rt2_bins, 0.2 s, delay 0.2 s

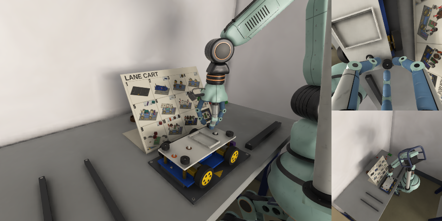R 216 211 97, 1 -1 -100, 71 -71 1, 31, tips 0 -23 146, 20 12 146, -20 12 146. Base. Camera -94 687 360, 71 -60 -37, -64 -77 0

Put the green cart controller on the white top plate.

0 145 96 139 128 128 128 198 128 128 128 128 128 128 128 128 128 128 128 128
